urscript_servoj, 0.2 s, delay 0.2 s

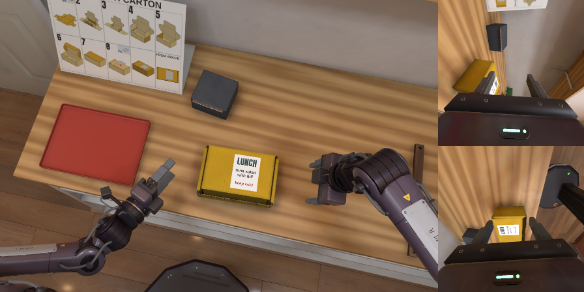R joints 104 61 -106 107 -71 13 43, 479 -234 1086, 7 27 -96, -99 -6 -9, 80. L joints 14 69 -78 132 46 -18 -53, 438 131 1061, 90 -39 -21, 19 -8 98, 70. Torso joints 850. Base. Camera 217 -53 2023, 31 7 -95, 22 -98 0
servoj([1.8135, 1.0729, -1.8427, 1.8639, -1.2368, 0.2314, 0.7477]) # right
rq_move(70) # right
servoj([0.2514, 1.2012, -1.3595, 2.2959, 0.8053, -0.3062, -0.9336]) # left
rq_move(92) # left
set_torso([0.850])
set_base([0.000, 0.000, 0.0000])

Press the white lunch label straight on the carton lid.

servoj([1.8126, 1.0759, -1.8423, 1.8651, -1.2359, 0.2304, 0.7478]) # right
servoj([0.2511, 1.2005, -1.3596, 2.2970, 0.8062, -0.3077, -0.9357]) # left
set_base([0.000, 0.000, -0.0005])
